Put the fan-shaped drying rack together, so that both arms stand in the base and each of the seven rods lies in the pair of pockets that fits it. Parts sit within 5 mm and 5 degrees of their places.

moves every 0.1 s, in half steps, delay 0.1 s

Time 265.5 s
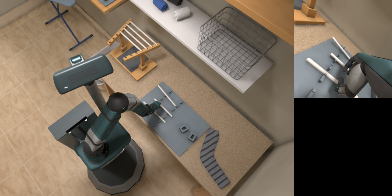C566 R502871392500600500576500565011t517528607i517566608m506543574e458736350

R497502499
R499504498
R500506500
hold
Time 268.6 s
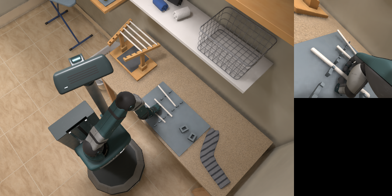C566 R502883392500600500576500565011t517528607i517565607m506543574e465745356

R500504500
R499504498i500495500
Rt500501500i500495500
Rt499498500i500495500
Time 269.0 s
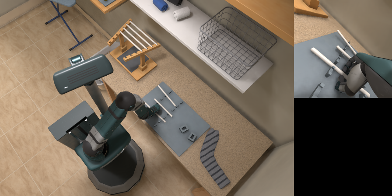C566 R503883392500600500576500565004t518533607i518560608m506543574e465745356

Rt499496500i500498501
Rt500501499i500499499m500500499
Rt500503498i500498498m500500497
hold
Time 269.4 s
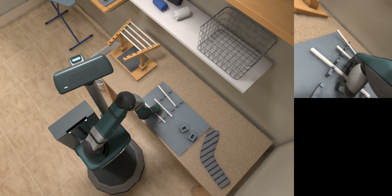C566 R503883392500600500576500565004t517531606i518557608m506543574e465745356

Rt500503499i500497499m500500497
Rm500500497
Rm500500497
Rm500500497
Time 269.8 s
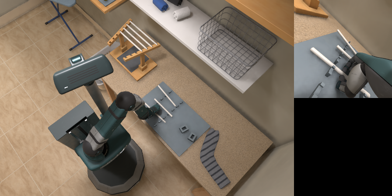C566 R502883392500600500576500565001t518534606i519557607m506543571e466746356

Rt500502499m500500497
Rm500500497
hold
Rm500501498
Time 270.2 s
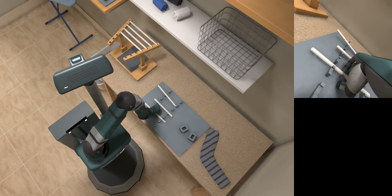C566 R502883392500600500576500565001t518534606i519557607m506543566e465746356

hold
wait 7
R500498500
R500496500
R500490500
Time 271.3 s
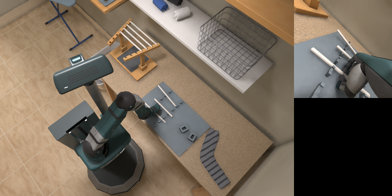C566 R502883392500600500576500565001t518534606i519557607m506544565e465745356

R500486500t500502499i500496499m500500499
R500482500
R500482500
R500482500
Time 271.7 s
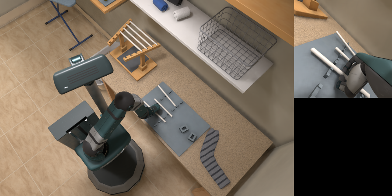C566 R502880392500600500576500565001t518534606i518557608m506544564e464743355

R500482500
R499482498
R499484498
hold
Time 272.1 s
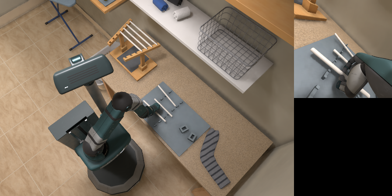C566 R502876392500600500576500565001t518534606i518557608m506544564e462740353

R500498500
hold
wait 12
Ri501496498
hold
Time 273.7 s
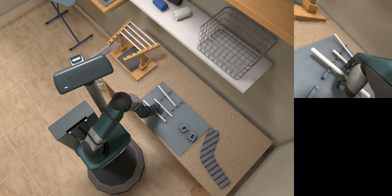C566 R502876392500600500576500565001t518534606i518557608m506544564e461740352

hold
hold
hold
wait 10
R500500494500502500500
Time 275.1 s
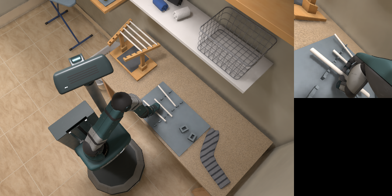C566 R502876392500600500576500565001t518534606i519556608m506544564e461740352

R500500487
R499500481500504500500
R498500477500506500500
R499502475500506500500
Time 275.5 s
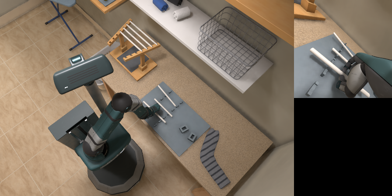C566 R502876389500600500578500563001t518534606i519556608m506544564e462739351

R501504478500504500500
R501508485
R500510489500502500500
R500512494
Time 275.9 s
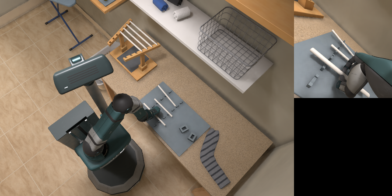C566 R502877385500600500579500561001t518534606i519556608m506544564e463739350

R501512497
R500510500
R500506500
hold
